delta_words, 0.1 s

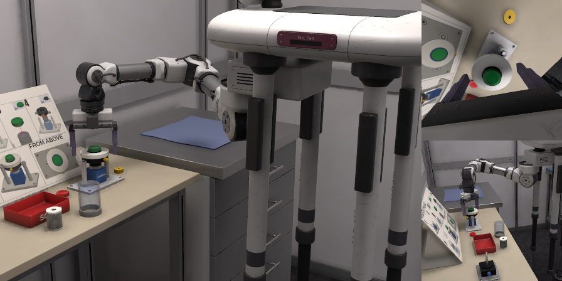R -337 540 1705, 0 100 -1, 99 0 16, 105. Base. Camera 644, 0 29 96, 100 0 0

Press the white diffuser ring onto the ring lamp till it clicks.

R up 6
